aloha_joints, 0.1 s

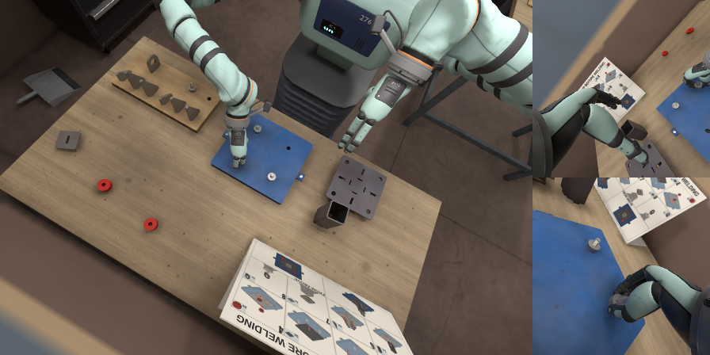R joints 81 55 -71 110 -145 70 -147, 541 -84 32, 0 0 -100, 88 48 0, 16, tips 12 24 104, 18 52 105, 3 53 105. L joints 117 68 -64 121 124 -114 117, 458 121 292, 0 0 -100, -100 0 0, 81, tips 13 10 103, 18 -89 104, 3 -90 105. Torso joints 191. Base. Camera 773 46 690, -32 -5 -95, -49 86 12
[2.034, 1.192, -1.124, 2.108, 2.160, -1.989, 2.038, 1.00, 0.013, 0.010, 0.103, 0.018, -0.089, 0.104, 0.003, -0.090, 0.105, 1.406, 0.960, -1.245, 1.912, -2.536, 1.220, -2.568, 0.20, 0.012, 0.024, 0.104, 0.018, 0.052, 0.105, 0.003, 0.053, 0.105, 0.191, 0.000, 0.000, 0.000]

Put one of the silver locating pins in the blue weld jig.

[2.035, 1.192, -1.124, 2.109, 2.161, -1.989, 2.039, 1.00, 0.013, 0.010, 0.103, 0.018, -0.089, 0.104, 0.003, -0.090, 0.105, 1.406, 0.960, -1.245, 1.911, -2.535, 1.219, -2.569, 0.01, 0.014, 0.036, 0.100, 0.017, 0.044, 0.103, 0.003, 0.049, 0.103, 0.191, 0.000, 0.000, 0.000]
